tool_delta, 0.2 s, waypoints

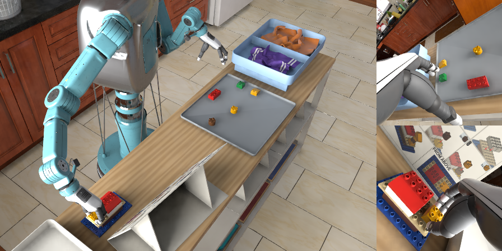R -285 1081 644, 1 100 -3, 89 -2 -46, 26, tips 15 23 124, 20 65 124, 3 62 126. L 135 966 1403, 0 100 0, -98 0 20, 96, tips 15 12 123, 21 -106 124, 4 -106 125. Base. Camera 1915, 2 71 71, 100 -3 0

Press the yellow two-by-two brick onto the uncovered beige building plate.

R501499509500500500485t501529491i500488496m501483493 L501500500 B500500500
